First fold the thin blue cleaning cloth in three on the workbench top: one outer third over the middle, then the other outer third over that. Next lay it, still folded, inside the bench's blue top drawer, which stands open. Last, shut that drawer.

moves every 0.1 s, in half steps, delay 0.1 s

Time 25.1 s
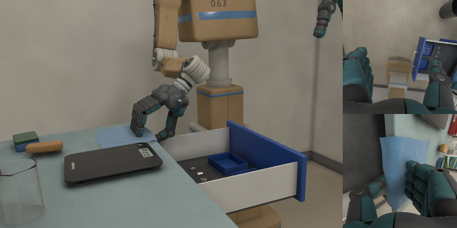C514 R473570486432570477434428478043t500457681i543526684m514526684r486526684l457526684e491519581 L619496468504600497410502456157t500597680i543407683m514407683r486407683l457407683e620448552

hold
Rl500494500
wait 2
Rt500501500
Rt500503499m500498499l500498499
Rt500505499i500497499m500497499r500497499l500497499
hold
R504500505
R506496506
R506492506
R506490506t500503500
R508486506t500503500i500498500m500498500r500498500l500498500
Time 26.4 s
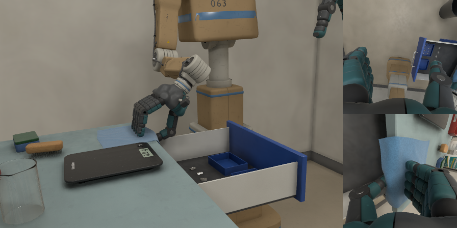C514 R474569486433570477433429477038t500460680i543524683m514524683r486524683l457524683e491519581 L619496468504600497410502456157t500597680i543407683m514407683r486407683l457407683e621449552

R508484504t500504500i500497500m500497500r500497500l500497500
R506486504t500504500
R506488504t500500501i500500501m500500501r500500501l500500501
R508488504t500503501i500496501m500496501r500496501l500496501
R508488504t500504500i500496500m500496500r500496500l500496500
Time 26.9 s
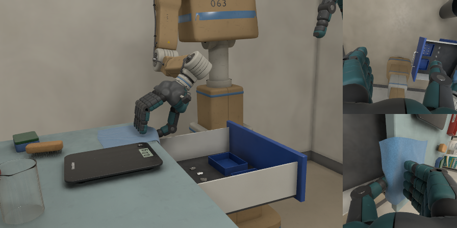C514 R476566487433571477433429477032t500464680i543521684m514521684r486521684l457521684e492520581 L619496468504600497410502456157t500597680i543407683m514407683r486407683l457407683e621449552

Ri500494500m500494500r500494500l500494500
R501494504t500505500i500494500m500494500r500494500l500494500
Rt500504500i500495500m500495500r500495500l500495500
Rt500504501i500494500m500494500r500494500l500494500
Rt500504501i500494500m500494500r500494500l500494500
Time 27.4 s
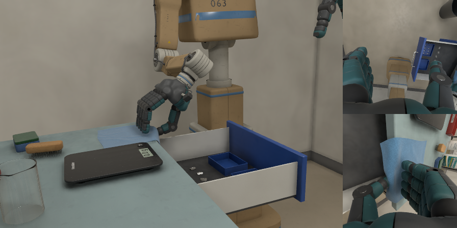C514 R476565487433571477433429477019t500469680i543513684m514513684r486513684l457513684e493520581 L619496468504600497410502456157t500597680i543407683m514407683r486407683l457407683e621449552

Rt500504500i500494500m500494500r500494500l500494500
Rt500505500i500494500m500494500r500494500l500494500
Rt500506500i500495500m500495500r500495500l500495500
hold
Rt500502499
